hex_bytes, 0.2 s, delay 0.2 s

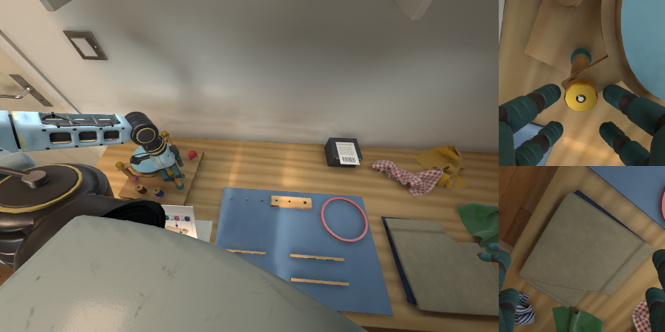R 542 431 6, 0 100 0, -52 0 85, 112, tips 19 -66 131, 19 66 131, -19 66 131, -19 -66 131. L -261 576 348, 8 100 3, -30 0 96, 33, tips 19 25 131, 19 -25 131, -19 -24 131, -19 24 131. Base. Head 29 57. Camera 714, 0 84 54, 100 0 0

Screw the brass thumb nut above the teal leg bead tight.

8008008008008008000008008008008008008008008008008008008008047E38018278049A9B3B80080080080080080080080080080080C7FF800800800800800
